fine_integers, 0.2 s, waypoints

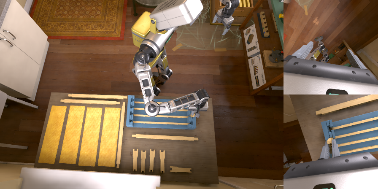R 483 -267 160, 13 -22 -97, -86 -51 0, 10. L 329 360 250, 0 0 -100, 87 -50 0, 110. Base. Camera 378 -642 1293, -22 25 -94, 83 55 -5
48261,-26743,16035,25953,-14870,3396,964,32861,35978,25047,-27184,-15746,21,11000,0,0,0

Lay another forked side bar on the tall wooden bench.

48299,-26721,19756,25977,-14885,3470,43,32871,35965,25043,-27187,-15746,20,11000,0,-2,-3
